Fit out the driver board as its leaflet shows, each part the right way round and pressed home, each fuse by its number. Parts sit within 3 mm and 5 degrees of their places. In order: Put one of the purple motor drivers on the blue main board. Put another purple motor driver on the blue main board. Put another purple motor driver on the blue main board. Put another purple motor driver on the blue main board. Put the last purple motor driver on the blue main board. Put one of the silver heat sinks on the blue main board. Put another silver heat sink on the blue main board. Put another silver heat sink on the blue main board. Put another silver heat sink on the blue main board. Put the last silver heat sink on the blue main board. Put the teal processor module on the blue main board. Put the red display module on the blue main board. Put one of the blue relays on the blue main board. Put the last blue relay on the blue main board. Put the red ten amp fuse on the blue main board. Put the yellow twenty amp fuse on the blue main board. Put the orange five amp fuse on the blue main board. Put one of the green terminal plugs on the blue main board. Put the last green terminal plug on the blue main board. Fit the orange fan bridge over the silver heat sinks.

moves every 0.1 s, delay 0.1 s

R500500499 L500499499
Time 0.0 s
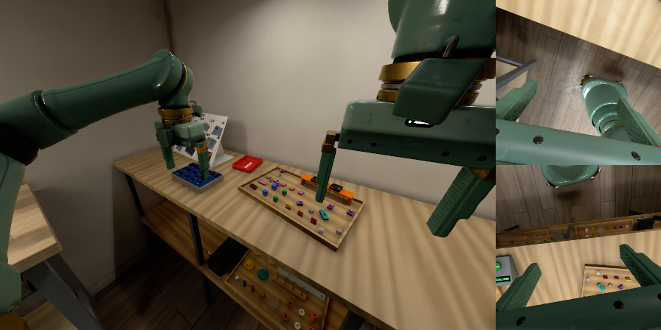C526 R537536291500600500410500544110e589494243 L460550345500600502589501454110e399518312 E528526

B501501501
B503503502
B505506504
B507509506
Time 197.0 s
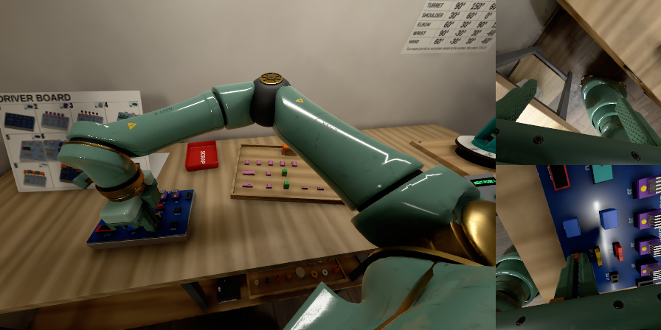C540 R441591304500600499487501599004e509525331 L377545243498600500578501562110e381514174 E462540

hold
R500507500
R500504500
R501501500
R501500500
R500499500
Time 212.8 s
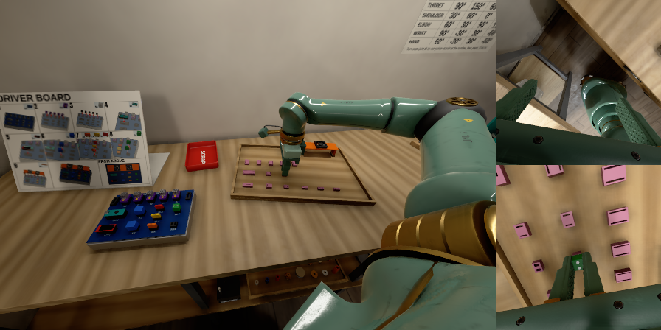C540 R530597359500600500503500600013e596535327 L377545243498600500578501562110e381514174 E462540

R500486500
R500482500e501492500
R500485499
R500490499
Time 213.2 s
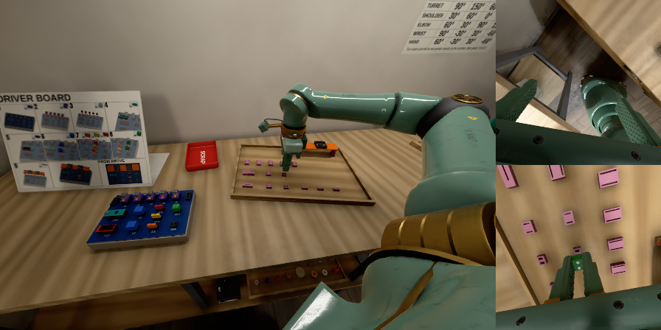C540 R529591359500600500503500600013e596533327 L376546243498600500578501562110e381514174 E462540

hold
hold
hold
hold
R500496500
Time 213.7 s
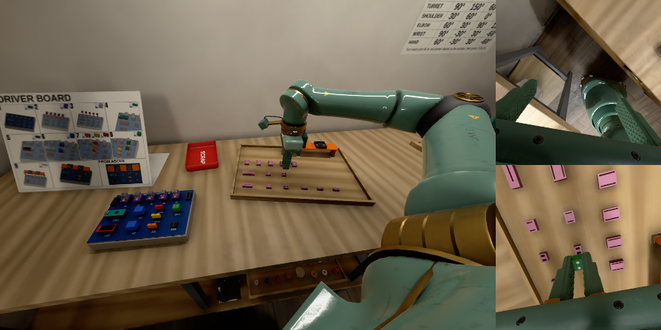C540 R530590359500600500503500600013e596532327 L376546243498600500578501562110e381514174 E462540

R499492499
R494486496
R488482491500499500500
R477486483500498500500
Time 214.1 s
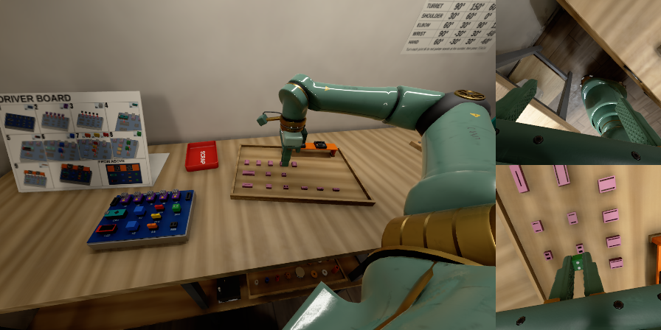C540 R528586358500600500503500600013e595531327 L376546243498600500578501562110e381514174 E462540

R465494476500498500500
R457498471499497500500
R452499468499497500500e463487517
R450500465500497501500e457485516
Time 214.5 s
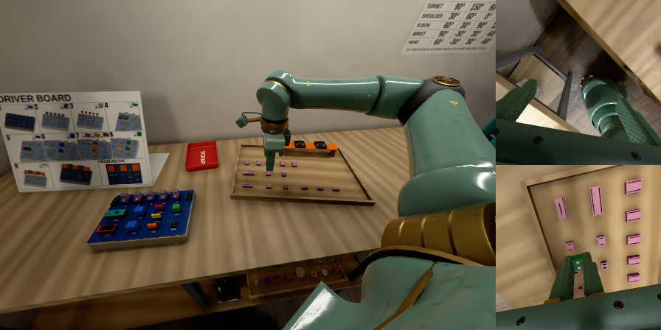C540 R512583347501600500499500600013e586527332 L376546243498600500578501562110e381514174 E462540

R449500465500497501500
R450499466499497501500
R451499466499497501500
R451499466500497501500
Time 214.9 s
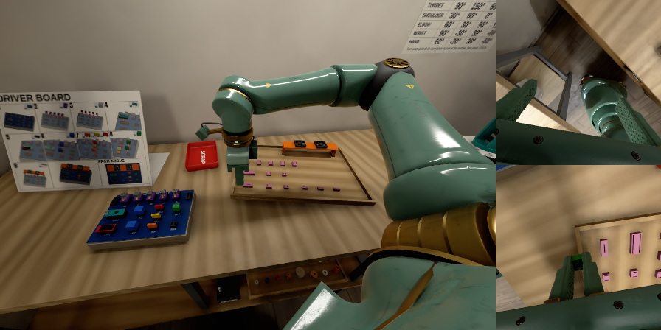C540 R490582332501600500495500600013e565521339 L377545243498600500578501562110e381514174 E462540

R451499466500497501500
R450500465500497501500
R451501467500497502500
R455503470499497502500
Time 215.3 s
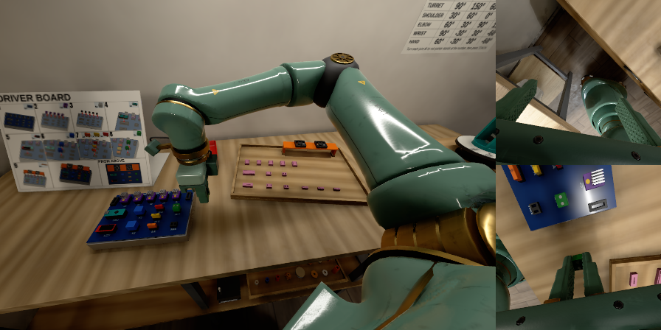C540 R468582317501600500490500600013e540519340 L377545243498600500578501562110e381514174 E462540

R461506473499498501500
R472510481500498501500
R483512489
R493509495
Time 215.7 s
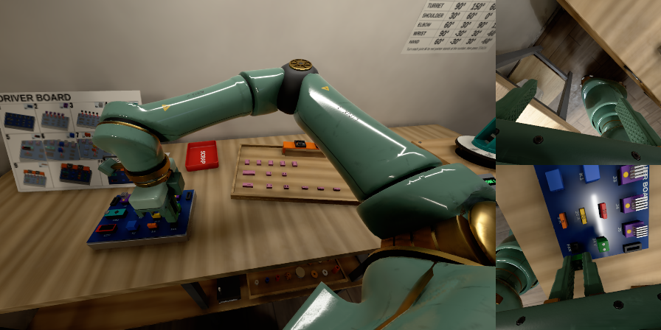C540 R453587307500600500487500599013e520522335 L377545243498600500578501562110e381514174 E462540

R498505498
hold
hold
hold
R501500500
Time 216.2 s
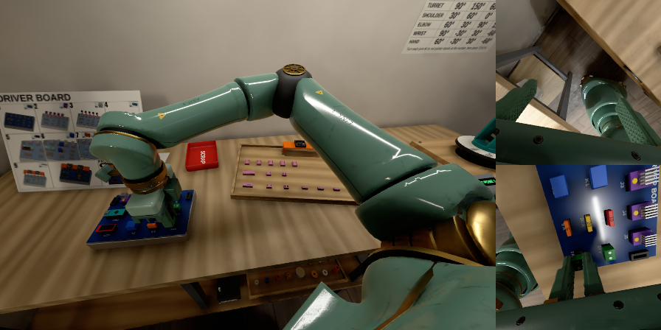C540 R452588306500600500487500599013e519523335 L377545243498600500578501562110e381514174 E462540

R501501500
R501503500
R501505500
R501505500
R501505500
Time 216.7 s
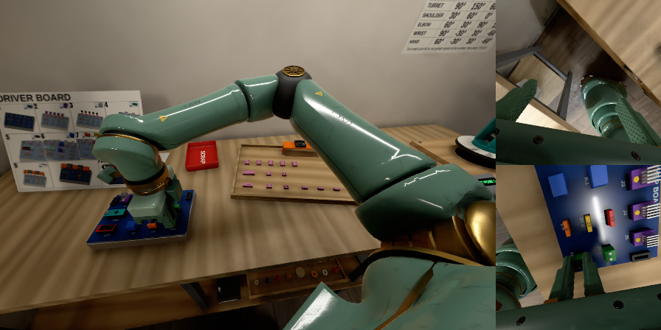C540 R452589306500600500487500599013e519524335 L377545243498600500578501562110e381514174 E462540

R500504500
R500504500
hold
hold
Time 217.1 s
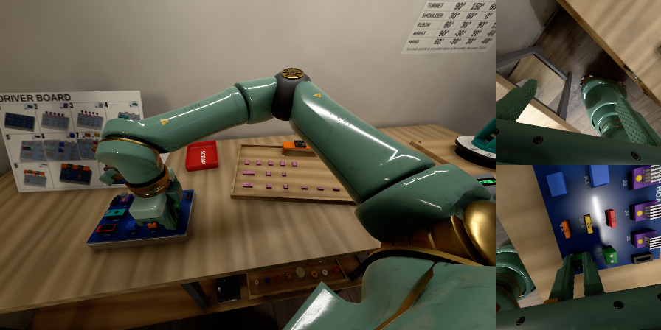C540 R452591306500600500487500599013e519524336 L377545243498600500578501562110e381514174 E462540

R501502500
R501500500
R501499500
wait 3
R501500500
hold
hold
R501500500500500500514
R501500500500500500507
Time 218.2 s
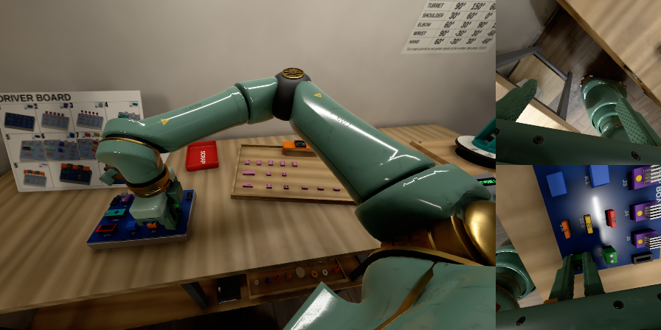C540 R452591306500600500487500599013e519524336 L377545243498600500578501562110e381514174 E462540

hold
hold
R500497500
R500493500
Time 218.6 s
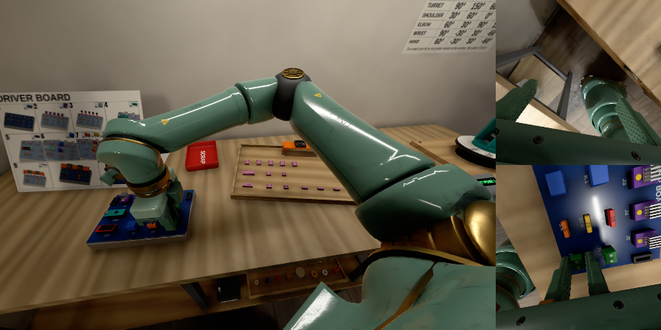C540 R452591306500600500487500599020e519524336 L377545243498600500578501562110e381514174 E462540

R503485502
R508476506
R518476513500501500500
R529484522
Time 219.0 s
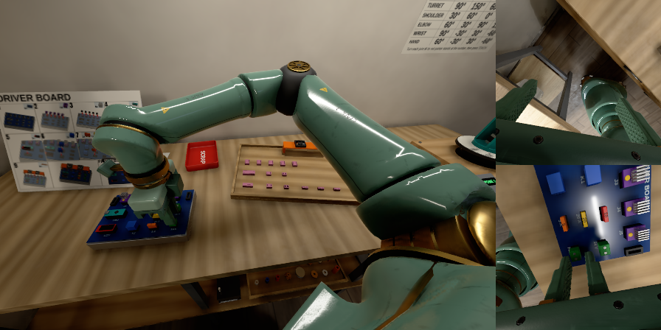C540 R454584308499600500487500599020e522521336 L377545243498600500578501562110e381514174 E462540

R538492530500502500534
R545497534
R548499537500502499500
R549500538500503499500
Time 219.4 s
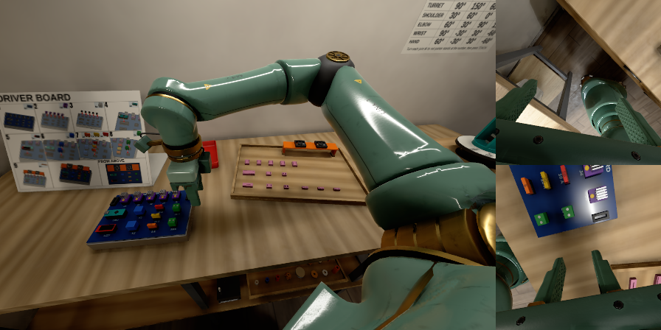C540 R470580320499600500489500599052e541518340 L377545243498600500578501562110e381514174 E462540

R549500537
R549499537500502499500
R549499537500502499500
R549500538501502499500
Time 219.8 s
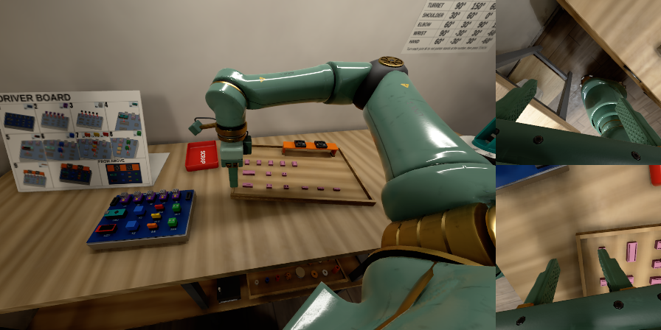C540 R491580337499600499493501600054e565521339 L377545243498600500578501562110e381514174 E462540

R550500538501503499500
R550500539
R549501539500502499500e531506485
R548501538500502499500
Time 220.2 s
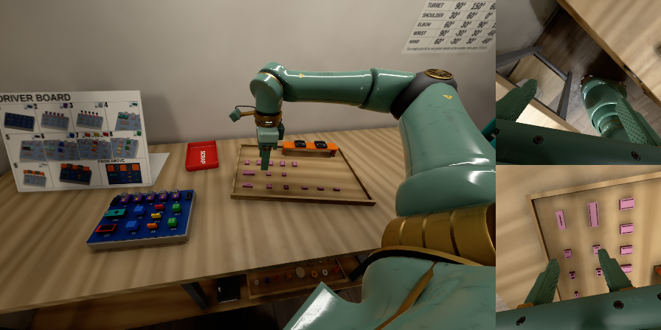C540 R512580353499600499496501600054e584525333 L377545243498600500578501562110e381514174 E462540

R549500538501502499500
R550499538501503499500
R550499538
R549499539501502498500
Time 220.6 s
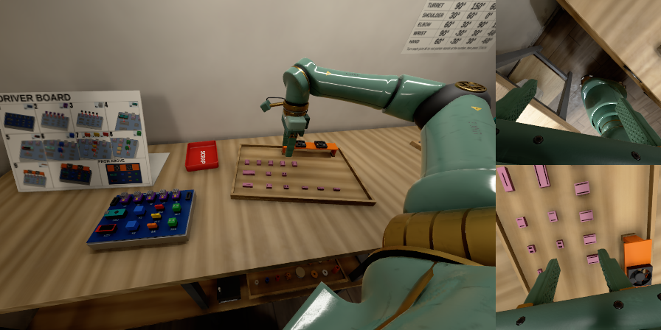C540 R534580370499600499499501600054e594529328 L377545243498600500578501562110e381514174 E462540

R546501537501502498500
R542504533500502499500
R533508526501502499500
R522511517
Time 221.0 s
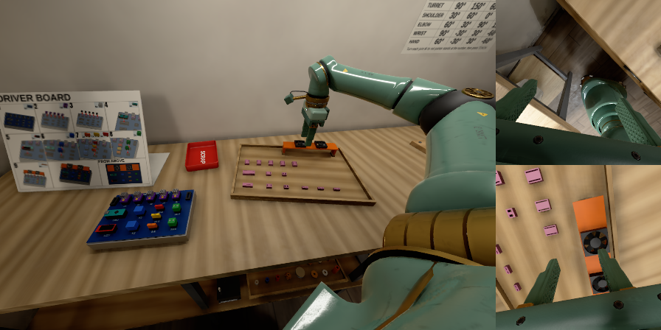C540 R553581385499600499502501600054e596530326 L377545243498600500578501562110e381514174 E462540

R512510510
R505506504
R501503501
hold
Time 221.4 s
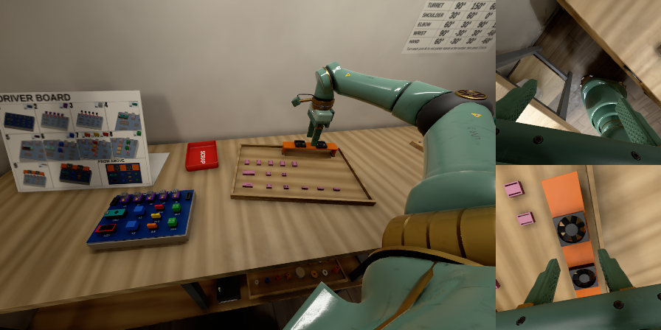C540 R560585390500600500503500600054e596532327 L377545243498600500578501562110e381514174 E462540

hold
R500504499
R500509499
R500514500
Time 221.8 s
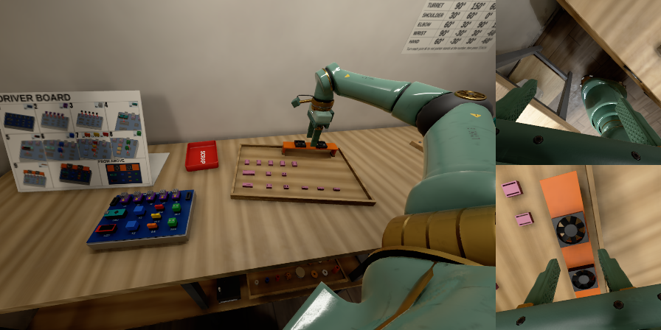C540 R560586390500600500503500600054e596532327 L377545243498600500578501562110e381514174 E462540

R499515500
R499511500
R500505499
R501502499
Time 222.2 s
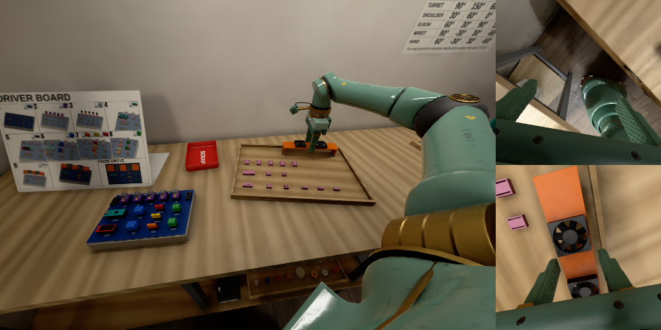C540 R559592390500600500503500600054e596533327 L377545243498600500578501562110e381514174 E462540

hold
hold
R500499500500500500460
R500499500500500500460
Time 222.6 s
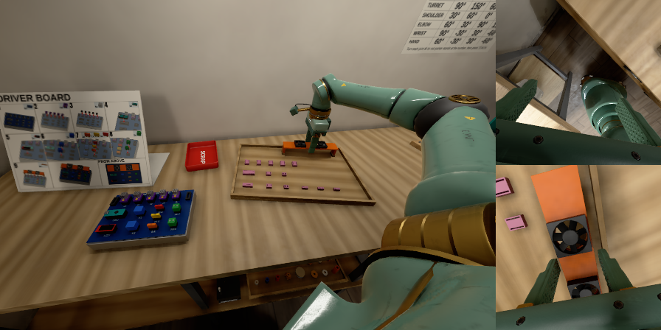C540 R559593390500600500503500600054e596533327 L377545243498600500578501562110e381514174 E462540

R500499500500500500460
R500499500500500500490
R500499499500500500490
R500499499500500500490
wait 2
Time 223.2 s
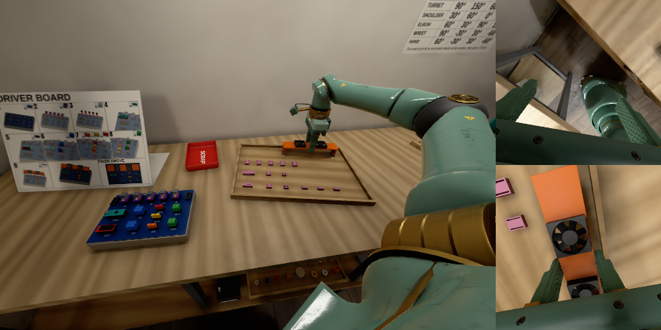C540 R559592390500600500503500600043e596533327 L377545243498600500578501562110e381514174 E462540

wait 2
R500497500
R500493500
R500486499
R500482499
R501484499
